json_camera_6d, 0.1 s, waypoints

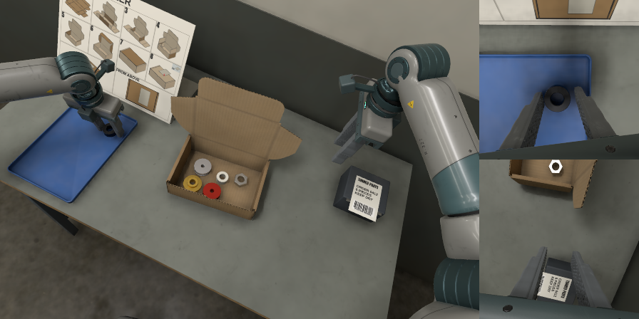R 230 -22 712, -19 47 86, 27 -82 51, 39. L -376 -89 903, -10 37 92, 95 32 -3, 50. Camera 806, 14 -49 -86
{"right": {"position": [0.230, -0.022, 0.712], "rotation": [-0.945, -0.326, -0.029, 0.267, -0.818, 0.509], "gripper": 0.039}, "left": {"position": [-0.376, -0.089, 0.903], "rotation": [0.303, -0.872, 0.385, 0.948, 0.316, -0.030], "gripper": 0.050}}

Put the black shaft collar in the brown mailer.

{"right": {"position": [0.230, -0.022, 0.712], "rotation": [-0.948, -0.317, -0.028, 0.259, -0.819, 0.513], "gripper": 0.039}, "left": {"position": [-0.376, -0.088, 0.905], "rotation": [0.311, -0.871, 0.380, 0.945, 0.325, -0.029], "gripper": 0.031}}
